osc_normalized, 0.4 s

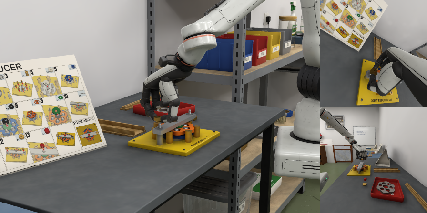R 519 227 84, 0 0 -100, 81 -59 0, 11, tips 25 45 154, 25 89 156, 9 64 89, -14 61 79, -31 60 72. Base. Camera 159 1693 501, 23 -94 -24, -97 -24 0

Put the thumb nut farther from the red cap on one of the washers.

[-0.003, -0.005, -0.011, 0.000, 0.000, 0.000, 1.00, 0.000, 0.006, -0.003, 0.000, -0.007, -0.003, 0.000, 0.000, 0.000, 0.000, 0.000, 0.000, 0.000, 0.000, 0.000, 0.000, 0.000, 0.000]
